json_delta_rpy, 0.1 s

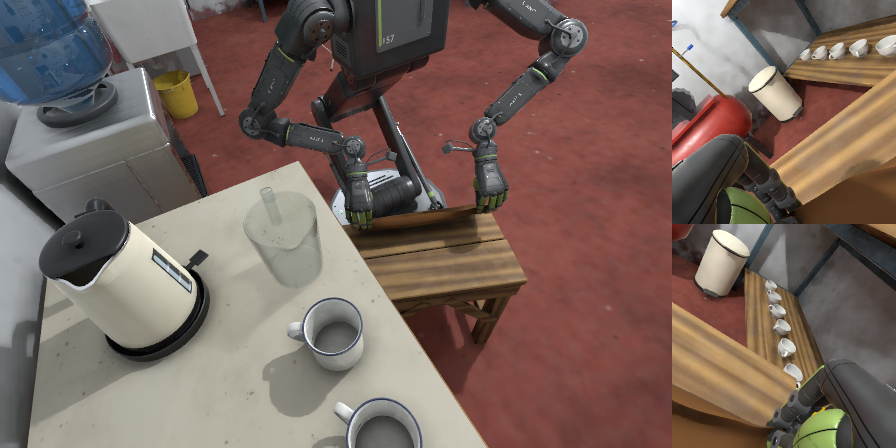R 293 -238 581, 17 -5 -98, 88 -43 17, 0, tips 16 40 125, 22 51 126, 6 47 125, -12 47 122, -28 49 109. L 419 73 582, 17 -6 -98, -92 36 -18, 0, tips 16 -32 124, 21 -46 124, 4 -46 125, -12 -47 122, -27 -49 109. Camera 898 -523 1375, -62 20 -76, 43 90 -12

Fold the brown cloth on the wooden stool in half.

{"right": {"position": {"x": 11.9, "y": -3.1, "z": -8.0}, "rotation": {"roll": -0.5, "pitch": -0.4, "yaw": -0.1}}, "left": {"position": {"x": 13.8, "y": -4.6, "z": -7.6}, "rotation": {"roll": -0.1, "pitch": -0.5, "yaw": -0.1}}}
